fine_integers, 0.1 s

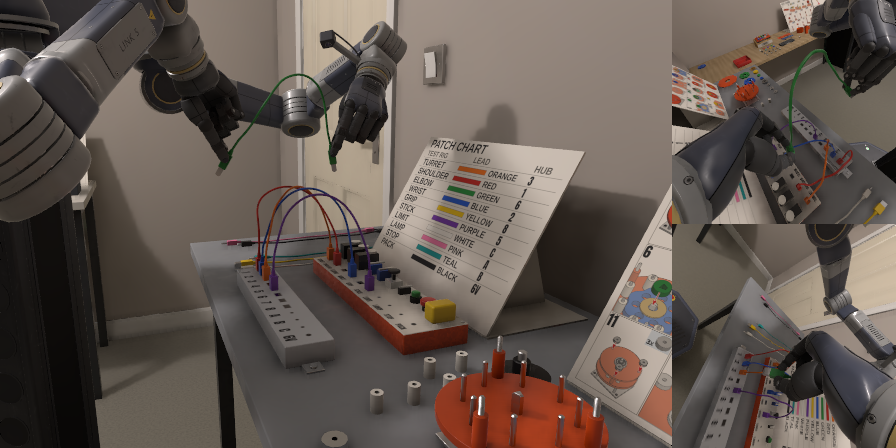R 303 -55 248, 36 9 -93, -25 97 0, 2, tips 15 35 124, 16 58 125, 7 45 62, -10 43 56, -22 41 51. L 458 67 247, -41 -11 -91, -25 97 0, 2, tips 16 -34 124, 17 -58 125, 7 -45 63, -10 -43 56, -22 -42 51. Base. Camera 599 -803 316, -16 96 -22, 99 16 0
30313,-5489,24782,-3462,27374,631,171,1514,3494,12380,1575,5815,12537,657,4516,6248,-992,4306,5563,-2168,4138,5112,45777,6661,24716,3466,-26847,750,209,1605,-3414,12448,1669,-5770,12535,679,-4476,6306,-995,-4306,5579,-2170,-4152,5118,0,0,0

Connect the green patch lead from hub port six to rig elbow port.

30689,-5761,24438,-3692,27269,685,0,1671,5194,11784,1874,4022,11839,653,4518,6239,-1003,4328,5519,-2103,4058,5147,46086,6762,24359,3700,-26808,797,0,1731,-4893,11993,1866,-4345,11974,676,-4475,6293,-1008,-4336,5554,-2107,-4078,5135,2,-2,0
